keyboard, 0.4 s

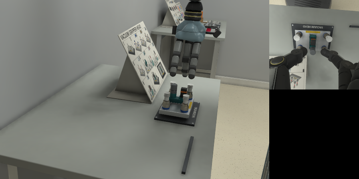R 203 316 1065, -2 100 -5, -28 -5 -96, 36, tips 0 -31 176, 30 122 159, 0 28 178, -30 122 159. Base. Camera 488, 2 35 93, 100 -5 0

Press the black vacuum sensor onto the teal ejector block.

> r5 index 0 1 -1 ring 0 1 -1
